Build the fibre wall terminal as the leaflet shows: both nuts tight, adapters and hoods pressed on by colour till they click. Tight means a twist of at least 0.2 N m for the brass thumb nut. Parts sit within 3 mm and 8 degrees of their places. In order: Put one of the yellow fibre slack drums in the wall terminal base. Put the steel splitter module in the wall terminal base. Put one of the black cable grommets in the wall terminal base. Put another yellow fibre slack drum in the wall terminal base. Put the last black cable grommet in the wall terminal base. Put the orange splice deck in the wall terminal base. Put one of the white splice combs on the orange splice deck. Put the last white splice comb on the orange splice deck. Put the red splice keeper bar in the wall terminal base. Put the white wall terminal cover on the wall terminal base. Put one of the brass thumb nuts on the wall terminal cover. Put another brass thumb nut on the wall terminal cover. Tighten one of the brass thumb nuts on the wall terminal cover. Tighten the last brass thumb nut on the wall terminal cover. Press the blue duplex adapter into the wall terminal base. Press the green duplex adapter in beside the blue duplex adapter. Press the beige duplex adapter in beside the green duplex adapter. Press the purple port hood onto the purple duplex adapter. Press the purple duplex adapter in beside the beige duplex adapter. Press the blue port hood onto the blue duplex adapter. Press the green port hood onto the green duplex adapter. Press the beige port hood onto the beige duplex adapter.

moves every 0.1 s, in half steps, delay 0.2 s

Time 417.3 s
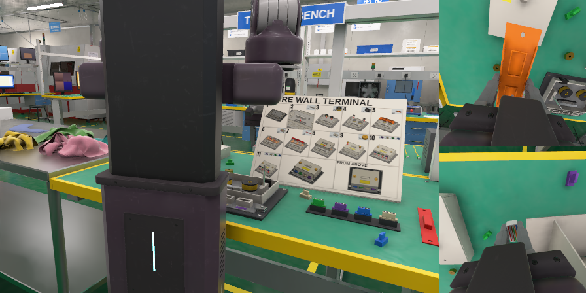C512 R541553533501600501595499469021e539429502 L467546508500600499588500452055e467419510

R528366491497494501500
R533370487498492499500
R538380483498490499500
R548392478496486500500
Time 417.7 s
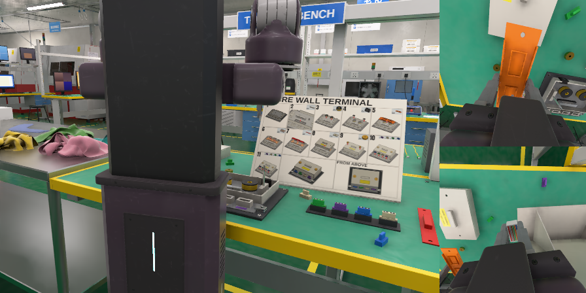C512 R547524531500600501596500473021e541409488 L467546508500600499588500452055e467419510

R562412470496480500500
R587448459498474499500
R611482447498466499500
R617498437499462497500
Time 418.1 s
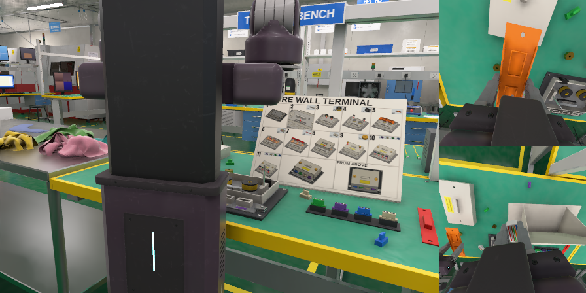C512 R559503526500600500599500486021e546399476 L467546508500600499588500452055e467419510

R616500430499458497500
R610496426499454497500
R604492420499448497500
R592496413499442497500
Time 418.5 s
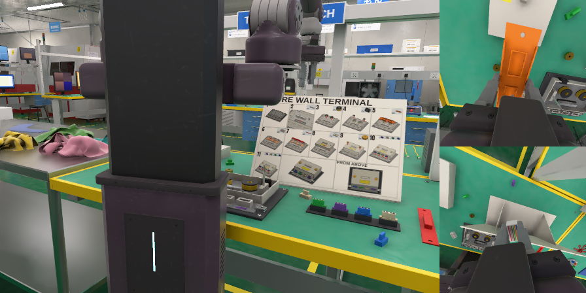C512 R584502513500600500599500515021e557398469 L467546508500600499588500452055e467419510

R577500402498434496500
R553500385498428496500
R526504374499424497500
R494536385498430499500
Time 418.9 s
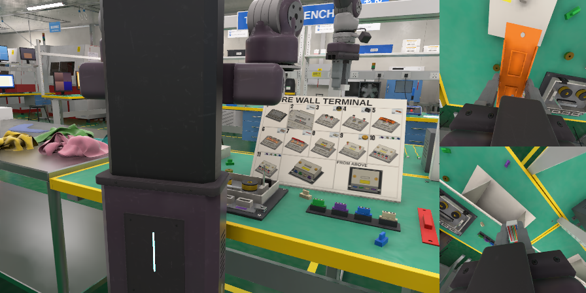C512 R603502494500600501581499558021e563397459 L467546508500600499588500452055e467419510

R470570405497442498500
R455588427497452498500
R448594439498460499500
R446598447498470499500
